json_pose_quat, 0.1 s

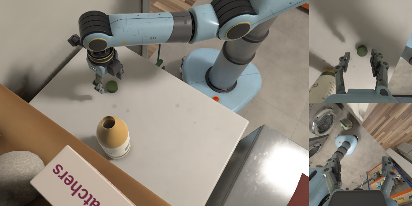R 281 -331 402, 0 0 -100, 0 -100 0, 104. L 642 257 48, 0 1 -100, -73 -68 0, 58. Camera 608 619 711, -12 -38 -92, -98 20 5
{"right": {"position": [0.281, -0.331, 0.402], "rotation": [0.001, -1.000, -0.001, 0.001], "gripper": 0.104}, "left": {"position": [0.642, 0.257, 0.048], "rotation": [0.003, -0.918, 0.397, 0.002], "gripper": 0.058}}

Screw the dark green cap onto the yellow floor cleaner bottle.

{"right": {"position": [0.281, -0.330, 0.402]}, "left": {"position": [0.642, 0.257, 0.045], "rotation": [0.003, -0.918, 0.397, 0.001]}}
